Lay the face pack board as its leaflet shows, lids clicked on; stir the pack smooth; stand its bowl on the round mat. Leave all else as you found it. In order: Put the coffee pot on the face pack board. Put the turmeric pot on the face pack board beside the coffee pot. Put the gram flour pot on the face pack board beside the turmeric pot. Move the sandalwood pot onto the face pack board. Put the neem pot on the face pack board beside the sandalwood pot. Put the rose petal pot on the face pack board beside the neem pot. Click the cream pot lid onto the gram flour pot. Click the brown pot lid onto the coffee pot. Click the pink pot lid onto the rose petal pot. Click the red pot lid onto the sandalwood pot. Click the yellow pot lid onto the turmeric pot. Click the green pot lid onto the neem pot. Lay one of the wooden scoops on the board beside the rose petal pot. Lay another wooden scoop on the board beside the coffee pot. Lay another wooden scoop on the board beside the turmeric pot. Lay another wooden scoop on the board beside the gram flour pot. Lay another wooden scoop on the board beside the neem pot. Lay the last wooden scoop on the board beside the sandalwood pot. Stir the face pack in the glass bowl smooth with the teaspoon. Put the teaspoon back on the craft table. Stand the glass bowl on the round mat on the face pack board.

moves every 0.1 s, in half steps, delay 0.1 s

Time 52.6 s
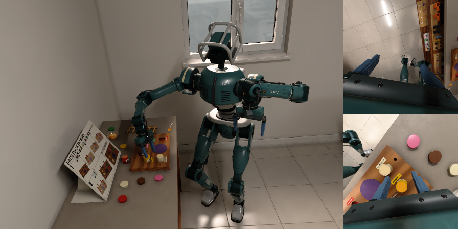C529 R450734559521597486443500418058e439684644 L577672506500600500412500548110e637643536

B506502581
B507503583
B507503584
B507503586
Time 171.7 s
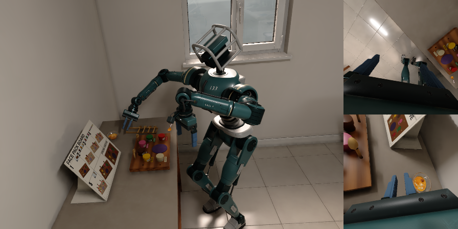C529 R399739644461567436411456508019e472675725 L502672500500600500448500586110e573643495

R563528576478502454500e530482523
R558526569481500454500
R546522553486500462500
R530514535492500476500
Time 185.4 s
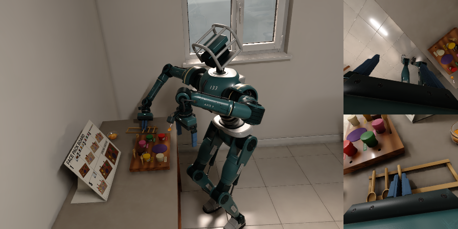C529 R427755663487563424401500516007e480669731 L502672500500600500448500586110e573642495

R497452475505496515500
R495440456508494527500
R493442441512490534500
R489450434514488535500
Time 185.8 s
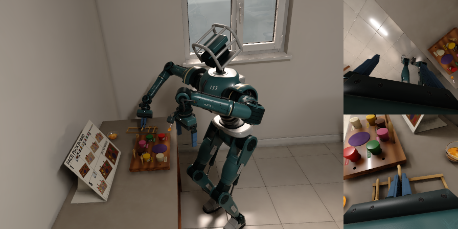C529 R426745656481565426402486513007e483665733 L502672500500600500448500586110e573642495

R489456431515488536500
R493460438514490535500
R495460445513490532500
R496464449516490529500
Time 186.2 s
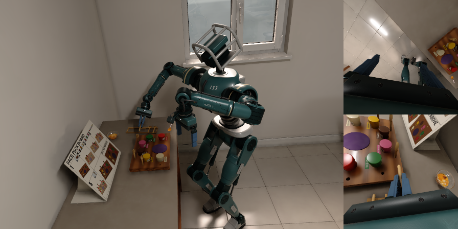C529 R425736643470566431408461502007e482665733 L502672500500600500448500586110e573642495

R494462442519488532500
R493458432523488536500
R494458422528486538500
R504464412533484540500
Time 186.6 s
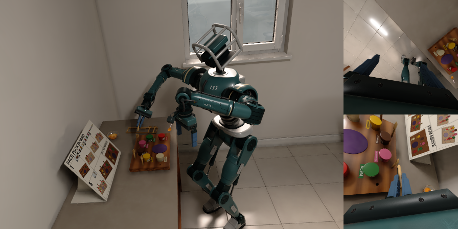C529 R424728630461568438420441487007e478668729 L502672500500600500448501586110e573642495

R515468403538482542500
R525472396539482540500
R532478395543482536500
R533482396546480533500e420520358
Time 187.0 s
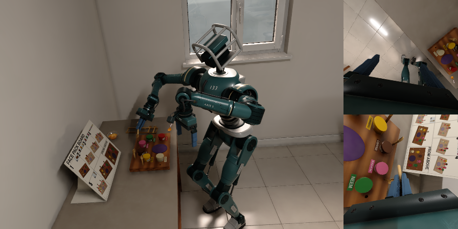C529 R427722610448570450442429460007e464678715 L502672500500600500448501586110e573642495

R533484399549480530500
R533488402549480527500
R540496403550478523500
R549508408550478517500
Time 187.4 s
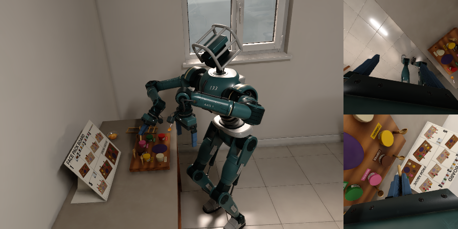C529 R434719589440572467464438430007e450681683 L502672500500600500448501586110e573642495

R560520414550478514500
R572532416551476513500e516482347
R576538420553476509500e529464351
R576538423551476504500e545462355
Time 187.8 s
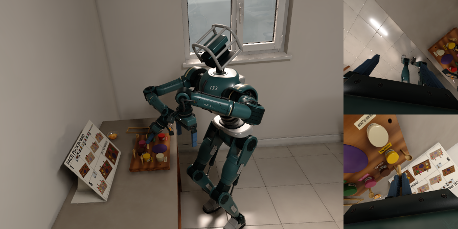C529 R446723572436575484483466408007e449678651 L502672500500600500448501586110e573642495

R569540431545478502500e554486377
R555546445537482499500
R539552465525488497500
R521554481513492498500
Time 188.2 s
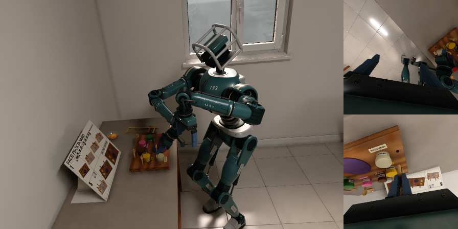C529 R459732559436577499497496400007e459675625 L502672500500600500448500586110e573642495

R508550494
R501536499
R500520500
R499508499
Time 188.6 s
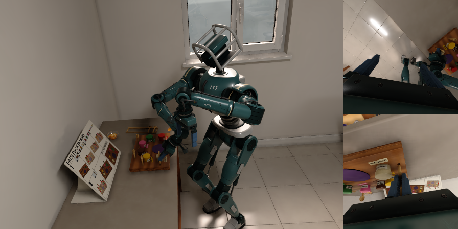C529 R461741557436577500499499400007e463679621 L502672500500600500448500586110e573642495

hold
hold
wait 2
R500502500
R500504500501500499500
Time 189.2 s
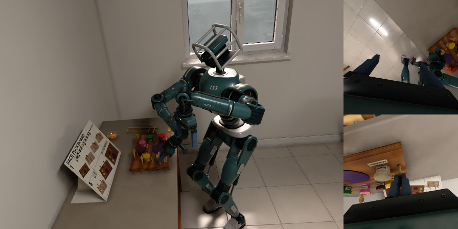C529 R461741557436577499499499400007e463680621 L502672500500600500448500586110e573642495

R499506501
R499508501
R499510501
R503510500
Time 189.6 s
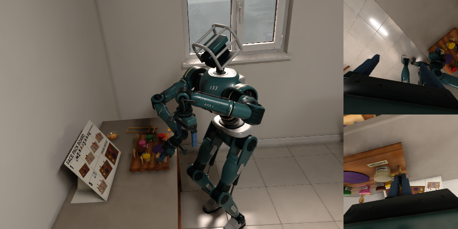C529 R460743557437577500499499400007e463680621 L502672500500600500448500586110e573642495

R503510500
R503512500
R501512499
R501510499
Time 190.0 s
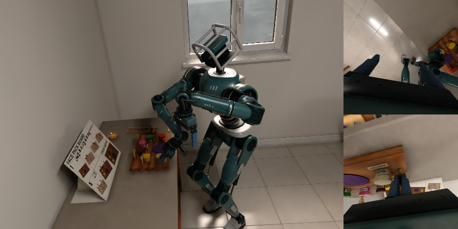C529 R460745557436577500499499400007e464681621 L502672500500600500448500586110e573642495

R500510500
R500508500
hold
R500502500500500500514
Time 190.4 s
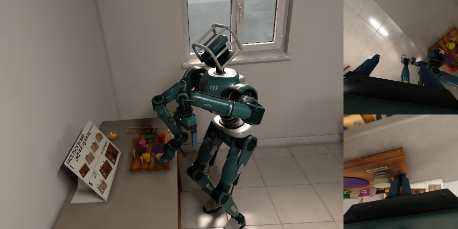C529 R460747557437577500499499400007e464682621 L502672500500600500448500586110e573642495

R500500500500500500512
hold
hold
R500500500
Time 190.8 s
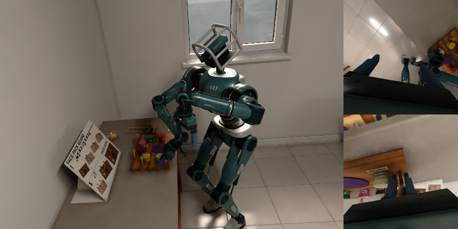C529 R460747557437577500499499400019e464683621 L502672500500600500448500586110e573642495

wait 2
R510490501
R521476501
R535452501497502500500
R540434505493504502500e496458493
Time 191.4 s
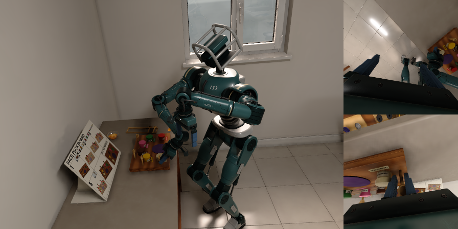C529 R462745557437577500499499400019e464682621 L502672500500600500448500586110e573642495

R524424518482510502500e482434507
R499424535469518501500e465428533
R470438554455524498500e445456578
R449456568446528496500e439482607
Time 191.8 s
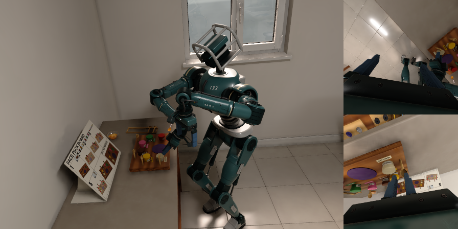C529 R467730561436576494493486401019e461670623 L503672500500600500448500586110e573642495

R441484573446528493500e442508627
R445508569450524491500e459522621
R460520550463518492500
R475520532476512493500
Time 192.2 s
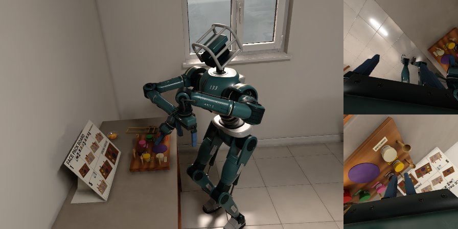C529 R457726575437574477474452416019e449670647 L502672500500600500448500586110e573642495

R490510513490506496500
R497504506
hold
hold
B499499500
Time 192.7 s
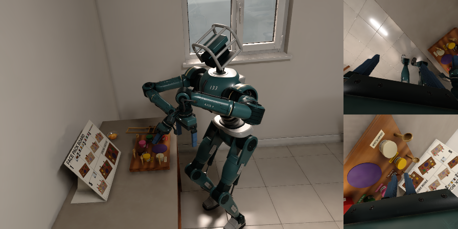C529 R454728579438573473468444423019e448672655 L502672500500600500448500586110e573642495

B497495502
B493489503
B489482505
B485476506
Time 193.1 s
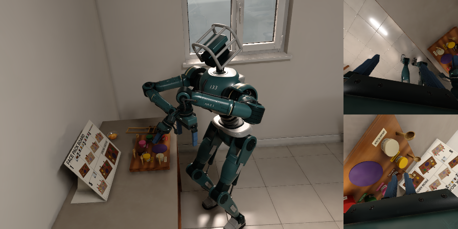C529 R454728582438573473468445423019e448672656 L503672503500600500448500585110e573642498

B482472508
B479468509
B478465510
B477463511
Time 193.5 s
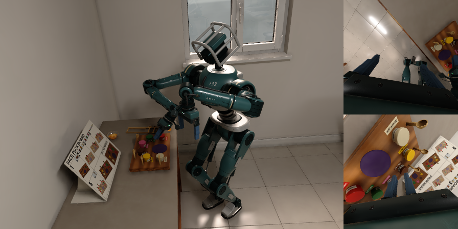C529 R455728594438573471470445422019e447672667 L507672516500600500446500584110e577642511

B476462511
B476463511
R500500500 B477464510
B479467510
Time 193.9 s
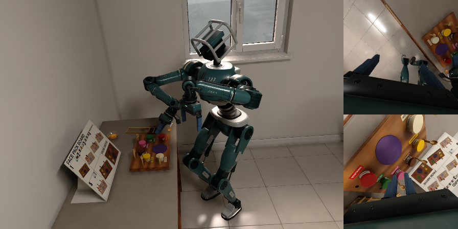C529 R457728609439573469473444421019e446672682 L510672533500600500443500582110e580642530

B481470508
B484475507
B487480506
B490485505
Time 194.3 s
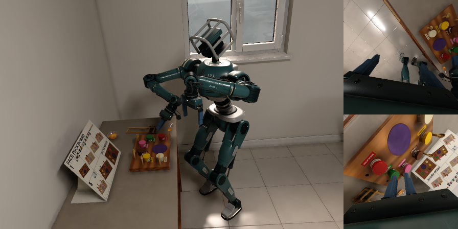C529 R457728620440573468474444421019e445672694 L513672546500600499441501581110e583642546

B494491502
hold
hold
hold
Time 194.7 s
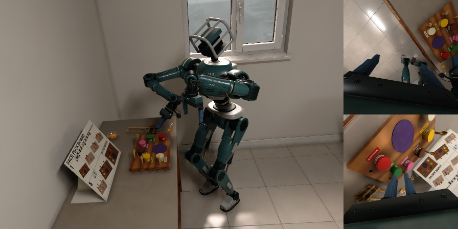C529 R457728624440573468475444421019e445672698 L513672549500600499441501581110e584642551

hold
hold
R490502502493504496500
R475506503484508493500
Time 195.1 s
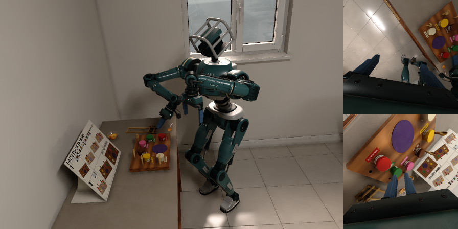C529 R457728623440573467475444421019e445672698 L513672549500600500441500581110e584642551

R451512508470514485500
R432514513457520476500
R421518522448526467500
R421520530445528462500
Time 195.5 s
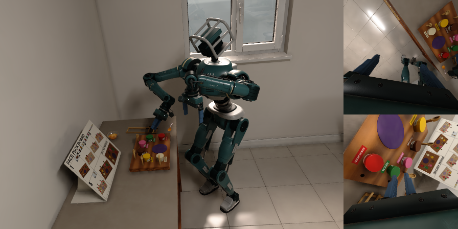C529 R447731625446572457458432440019e443676711 L513672549500600500441500581110e584642551

R430526544448528456500
R442530558451526453500
R456532569454526447500
R472532576458526443500
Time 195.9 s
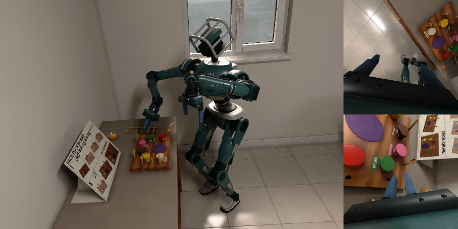C529 R433737635458569441427436477019e446681736 L513672549500600500441500581110e584642551

R490532579462524439500e539482595
R508534582466522440500e540476585
R516528570473518447500e534476566
R518524559482516452500e524472545
